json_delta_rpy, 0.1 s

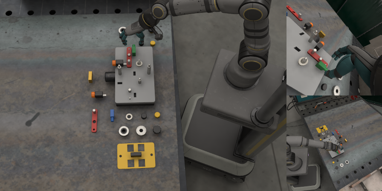R 512 74 116, 0 0 -100, 94 35 0, 47, tips 12 9 104, 20 69 105, 5 69 106. Base. Camera 216 764 1215, 14 -40 -91, -93 -36 1

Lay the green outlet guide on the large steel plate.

{"arm": {"position": {"x": -0.3, "y": 0.6, "z": -0.4}, "rotation": {"roll": 0.1, "pitch": 0.0, "yaw": 0.2}}}
